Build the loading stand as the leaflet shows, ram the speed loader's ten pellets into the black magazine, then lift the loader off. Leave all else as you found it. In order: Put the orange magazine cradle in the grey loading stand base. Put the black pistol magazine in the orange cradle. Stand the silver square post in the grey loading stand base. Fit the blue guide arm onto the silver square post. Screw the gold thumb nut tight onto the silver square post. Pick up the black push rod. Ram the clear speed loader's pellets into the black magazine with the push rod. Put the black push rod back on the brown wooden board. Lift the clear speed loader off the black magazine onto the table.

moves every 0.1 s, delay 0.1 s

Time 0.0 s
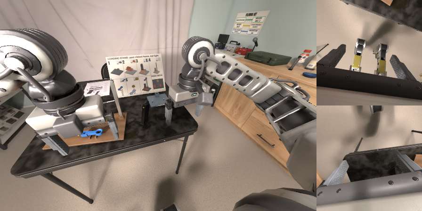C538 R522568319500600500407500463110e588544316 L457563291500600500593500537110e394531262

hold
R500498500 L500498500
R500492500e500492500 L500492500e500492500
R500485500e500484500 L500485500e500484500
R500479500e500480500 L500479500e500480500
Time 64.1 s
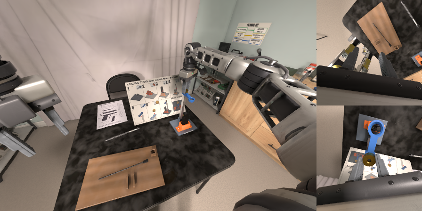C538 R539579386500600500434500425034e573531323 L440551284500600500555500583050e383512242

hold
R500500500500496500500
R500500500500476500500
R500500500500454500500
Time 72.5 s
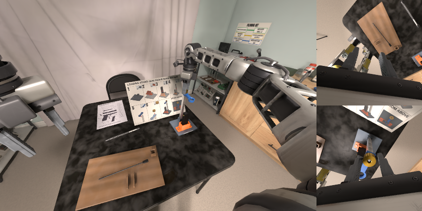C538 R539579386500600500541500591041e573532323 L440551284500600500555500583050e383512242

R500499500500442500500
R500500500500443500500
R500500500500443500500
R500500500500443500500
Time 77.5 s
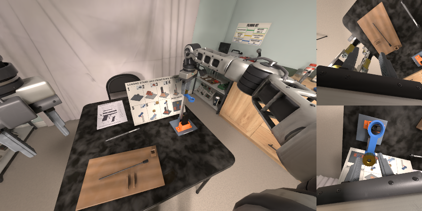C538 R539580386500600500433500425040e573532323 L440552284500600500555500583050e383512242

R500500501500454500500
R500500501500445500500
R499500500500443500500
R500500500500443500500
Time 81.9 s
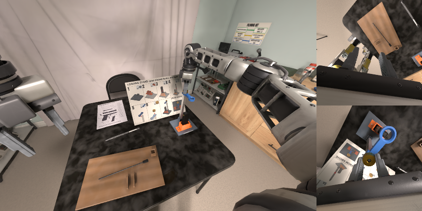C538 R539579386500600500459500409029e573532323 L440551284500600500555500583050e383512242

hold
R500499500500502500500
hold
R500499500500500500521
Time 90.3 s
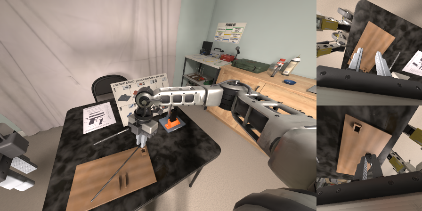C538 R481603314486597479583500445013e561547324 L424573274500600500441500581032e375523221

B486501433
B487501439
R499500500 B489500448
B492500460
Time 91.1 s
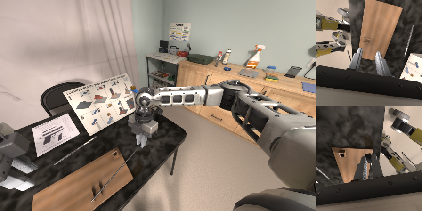C538 R481603315486597479583500445013e561547325 L424573274500600500441500581032e374523221

hold
hold
L496498503500496500500
L490498506499491501500
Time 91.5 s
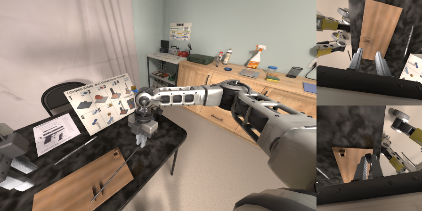C538 R481602315486597479583500445013e561547325 L424573274500600500441500581032e375523221

L483505511498483502500
L478514516498475502500
L475520517497468502500
L475523517497464502500
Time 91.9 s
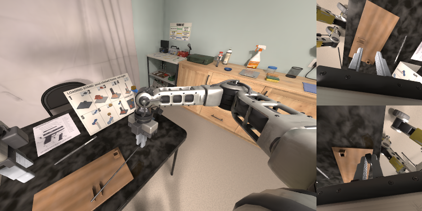C538 R481602314486597479583500445013e561547325 L417575279498600498422500563032e375524222

L477523515496462502500
L479522514496462502500e502504511
L481521513496462501500e502503510
L482520513496462500500e502506510
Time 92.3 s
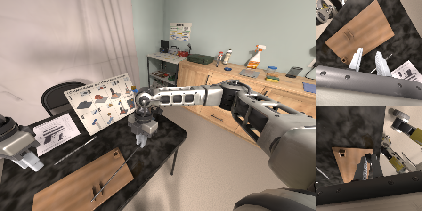C538 R481603315486597479583500445013e561547325 L406585285499600490401500511032e375527226

L483519512496462499500e502508510
L484519512496462499500e502507509
L485519512496462498500e502506508
L486519513497462498500
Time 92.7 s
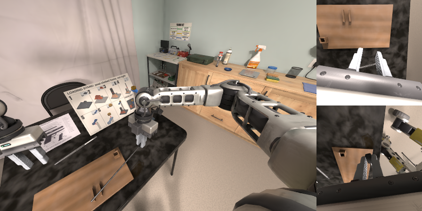C538 R481603315486597479583500445013e561547325 L398594291508599485412500453032e376530230

L486519514498462498500
L486520514498462497500
L485520514498462496500
L484520514499462496500
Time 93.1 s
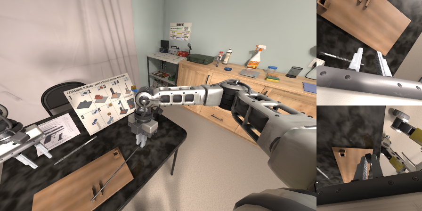C538 R481602314486597479583500445013e561547325 L392602297520597489453500412032e376533233

L484521515500462496500
L484522516500462496500
L483524518501462496500
L481525519502462496500
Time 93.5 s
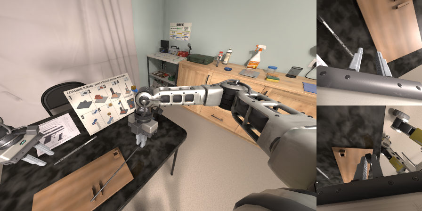C538 R481602315486597479583500445013e561547325 L385612304530595503510500401032e377539233

L479528520502462496500
L479530520503464496500
L483528518503471498500
L488524514502479499500
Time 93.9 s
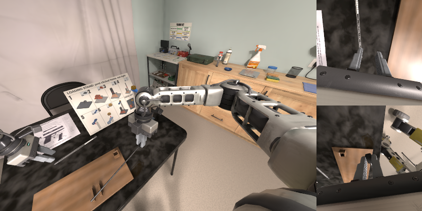C538 R481602314486597479583500445013e561547325 L376624312529593523563499422032e379546235

L494514508501489499500
hold
hold
L500500500500500501500
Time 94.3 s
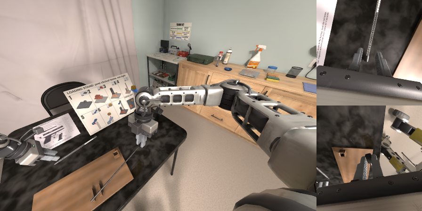C538 R481602314486597479583500445013e561547325 L373631316525592530577499437032e380550238

hold
hold
L503511504
L507522507
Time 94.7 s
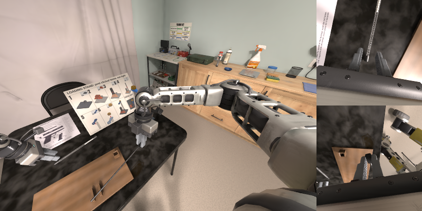C538 R481602315486597479583500445013e561547325 L373631316524592530577500437032e380549238

L508524507
L506519506501500500500
L503511504
hold
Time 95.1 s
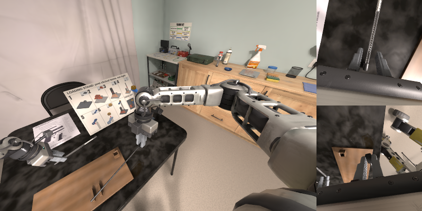C538 R481602314486597479583500445013e561547325 L375640319524592530577500437032e384555243

hold
L500500500500500500468
hold
hold
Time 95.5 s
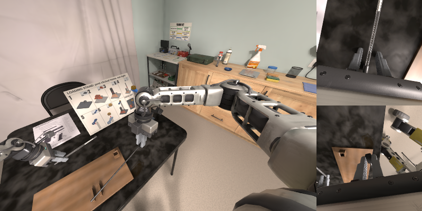C538 R481602315486597479583500445013e561547325 L376641319524592530577501437023e385556243

hold
L500499499
L500493500
L500486500
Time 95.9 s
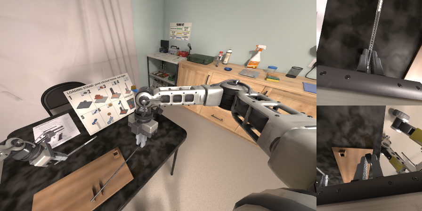C538 R481602314486597479583500445013e561547325 L376641319524592530577500437008e385556243

L500483500e494486497
L500484500
L500490500
hold
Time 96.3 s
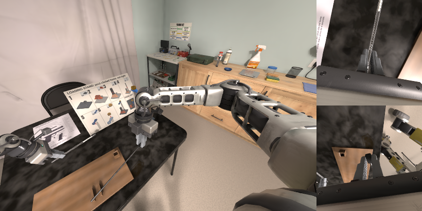C538 R481602315486597479583500445013e561547325 L375635319524592531577501437008e382551242

hold
R504485504 L500484500498505501500
R510469510 L500466499496510503500
R518459517 L501451499495516506500
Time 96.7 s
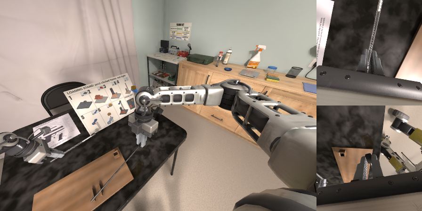C538 R482600315486597479583500445013e562546325 L376631319525593529575500434008e382549241

R524454523 L503445500493520508500
R528453528 L505442501492523510500
R531455530 L507442502493526511500
R532456531 L508444504494528512500
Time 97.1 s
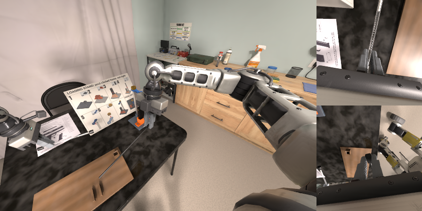C538 R491580325486597479583500445013e570536324 L377608319519597513553501415008e381536244

R532458532 L509446507495529513500
R531463531 L511448509497529515500
R528470527 L513449510498530515500
R521483520 L515451513500531515500
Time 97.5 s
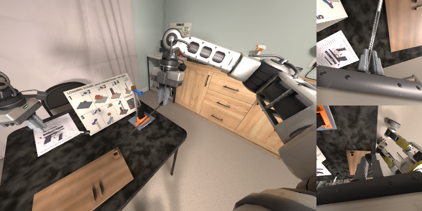C538 R506562339486597479583500445013e576529322 L381584322502600501512501401008e385524249

R513495513 L517454516502531515500e512472507
R506500506 L520456518504531515500
L523458520506531515500
L526461523508531514500
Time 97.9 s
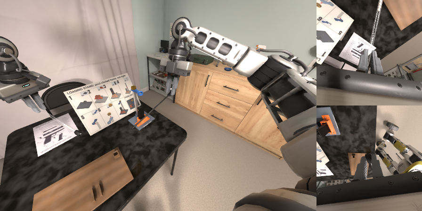C538 R512557345486597478583500445013e578527321 L388563329480598508464500407008e390512253

L529463525510532513500
L533466528512532511500
L537468530513532510500
L541471532515533508500
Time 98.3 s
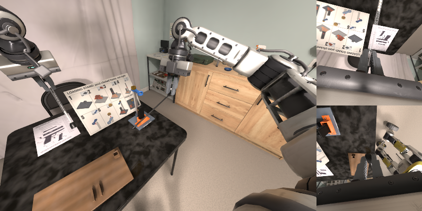C538 R512557345486597479583500445013e578527321 L401546340471589535424501435008e393505253

L545473533516534507500
L550478534517534505500e504502506
L554481536517534502500e505506510
L557485537517533500500e507514516
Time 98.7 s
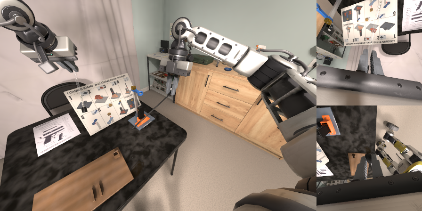C538 R512557345486597479583500445013e578527321 L421534355487574566402500481008e395504255

L559490537517533498500e510520521
L560495536516531496500
L559498535514528494500
L557504534512525493500
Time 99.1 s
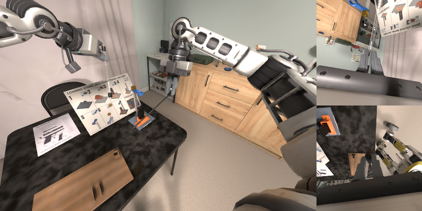C538 R512558345486597479583500445013e578527321 L447529371525555579405500531008e400512264

L553509532510522493500
L540513524507515495500
L526514515505509496500
L512509507
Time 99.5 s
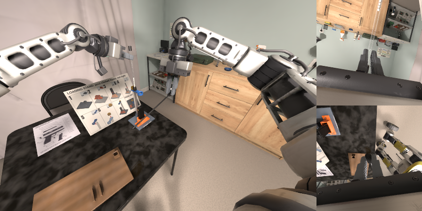C538 R512558345486597479583500445013e578527321 L470532384555541573420500560008e415525277

L503504502500501499500
L500501500
hold
L500502500
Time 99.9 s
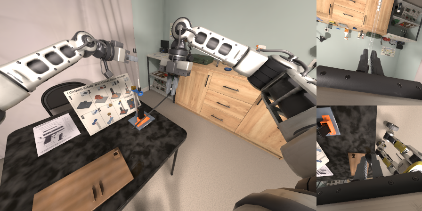C538 R512558345486597479583500445013e578527321 L473534386558538572422500563008e418529279

L501506501500501500500
L502510501
L502511501
L500511500
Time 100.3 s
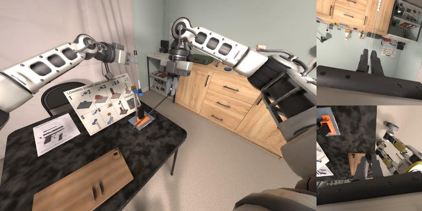C538 R512558345486597479583500445013e578527321 L473537386559538571423500563008e419530280

L499514500
L500517500
L500519500
L500521500
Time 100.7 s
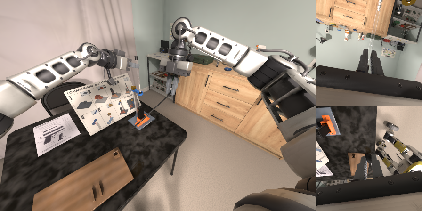C538 R512558345486597479583500445013e578527321 L474543386559538571423501563008e418533279

L500523500
L500524499
L500523499
L500521500
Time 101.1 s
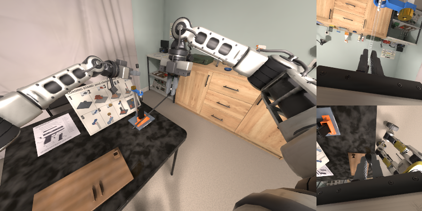C538 R512558345486597479583500445013e578527321 L474553386559538571423501563008e417539279

L500513500
hold
hold
R497485505505494497500e492482501 L499504500501500501500
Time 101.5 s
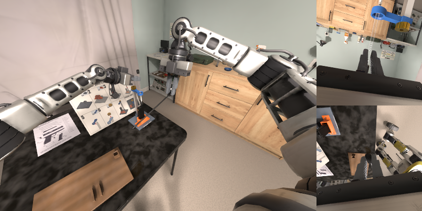C538 R512558345486597479583500445013e578527321 L474558386559538571423500563008e418543278

R494470511510486494500e483465501 L499508500
R490461518517479492500e479454497 L499509499
R488459524522473492500e477452493 L499509500
R487460526525471494500e483462492
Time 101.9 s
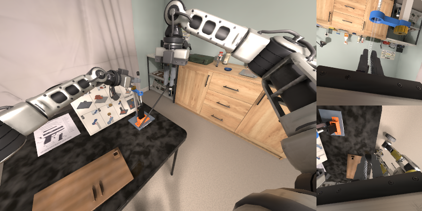C538 R509547350497600492593500462013e572514321 L473561386558538572423499563008e417544278

R485463525526471496500 L500502500
R484465524527470499500
R482466524527470502500
R481467523526470506500
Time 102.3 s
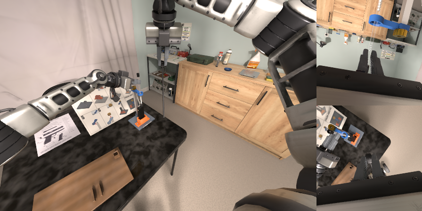C538 R503530361498595530600500507013e567502318 L473563386559538572423499563008e418545278

R480467522525470509500
R479466521524471511500
R477466521522471514500
R475465520520470517500
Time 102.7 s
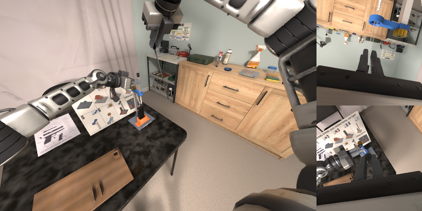C538 R494515371467576556586500551013e573504317 L473563386558538572423499563008e418545278

R474462520519470519500
R472460521516471520500
R471462521513474520500
R474472518509480516500
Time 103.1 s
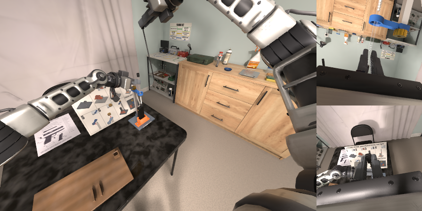C538 R482498379425545549555500584013e574511320 L473563386558538572423499563008e417545278

R480483514505487511500
R489493508502494506500
R496499502
hold
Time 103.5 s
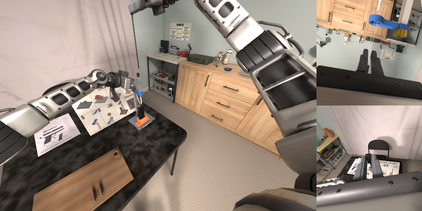C538 R474489385410527535536500593013e564515323 L473563386559538572423499563008e418545278

R500500500
hold
R500501500
R499506500
R499512500
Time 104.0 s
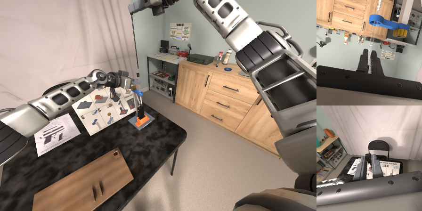C538 R473489385410527535536500593013e564515323 L473563386559538572423499563008e418545278

R499514499500500501500
R499513499
R499511500
R499509501
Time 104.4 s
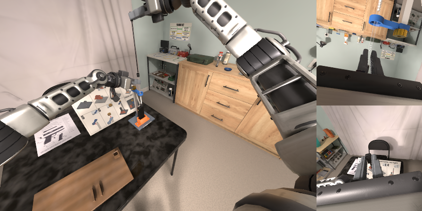C538 R473495385410526535536500593013e567519324 L473563386558538572423499563008e418545278

R500505500
hold
hold
hold
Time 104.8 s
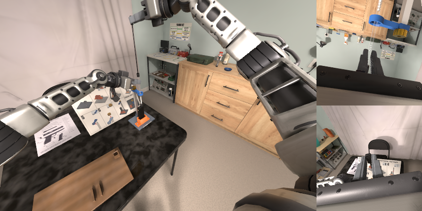C538 R473497385410526535536500593013e567520324 L473563386559538572423499563008e418545278

hold
hold
R499500501
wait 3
R500508500
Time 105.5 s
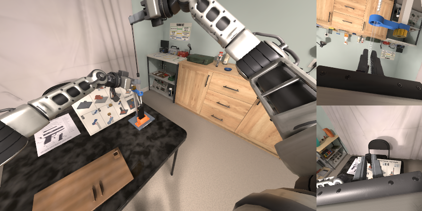C538 R473497385410526535536500593013e567520324 L473563386559538572423499563008e418545278

R500517500
R500526500
R500532500
R500537501
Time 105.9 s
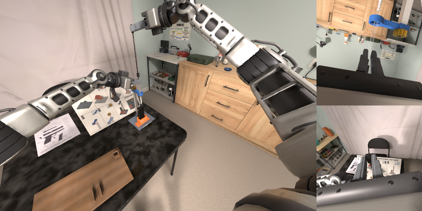C538 R473505385410526535536500593013e569524324 L473563386559538572423499563008e418545278

R500538500
R500538500
R500537500
R501535500
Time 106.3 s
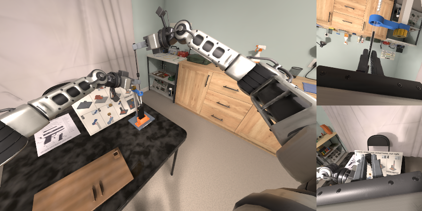C538 R473522385410526535536500593013e574533323 L473563386559538572423499563008e418545278

R500531500
R500524500
R500519500
R500521500499499499500
